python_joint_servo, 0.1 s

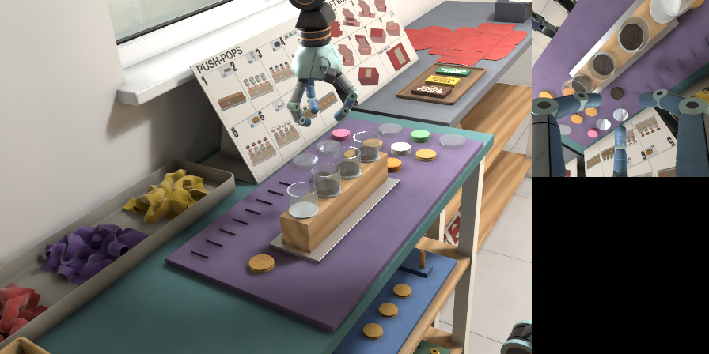R joints -12 23 102 -2 48 -4, 467 100 193, 0 0 -100, 95 30 0, 56, tips 0 -36 137, 31 18 137, -31 18 137. Torso joints 280. Base. Camera -99 985 651, 55 -68 -48, -81 -58 -10
arm.servo_j([-0.211, 0.399, 1.785, -0.041, 0.830, -0.068])
arm.gripper.move(0.056)
arm.move_thumb(0.000, -0.036, 0.137)
arm.move_index(0.031, 0.018, 0.137)
arm.move_middle(-0.031, 0.018, 0.137)
torso.move(0.280)
base.move(0.000, 0.000, 0.000)

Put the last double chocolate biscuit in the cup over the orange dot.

arm.servo_j([-0.182, 0.425, 1.769, -0.036, 0.820, 0.057])
arm.move_thumb(0.000, -0.037, 0.136)
arm.move_index(0.032, 0.018, 0.137)
